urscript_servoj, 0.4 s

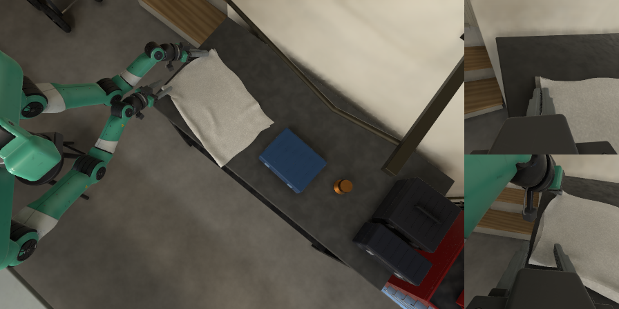R joints -65 44 48 -18 -39 22, 323 381 47, 51 64 -58, 78 -62 0, 42. L joints 41 29 70 23 -49 -11, 503 534 26, 77 27 -57, 47 -85 24, 2. Torso joints 258. Base. Camera 587 -144 1139, 0 19 -98, 100 -6 -1
servoj([-1.1334, 0.7653, 0.8367, -0.3094, -0.6815, 0.3772]) # right
rq_move(120) # right
servoj([0.7075, 0.5110, 1.2235, 0.4076, -0.8526, -0.1962]) # left
rq_move(249) # left
set_torso([0.258])
set_base([0.000, 0.000, 0.0000])

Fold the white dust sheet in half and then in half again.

servoj([-1.1376, 0.7832, 0.7212, -0.3747, -0.5872, 0.4424]) # right
servoj([0.7075, 0.5112, 1.2216, 0.4081, -0.8508, -0.1962]) # left
rq_move(255) # left
set_base([0.000, 0.000, 0.0004])
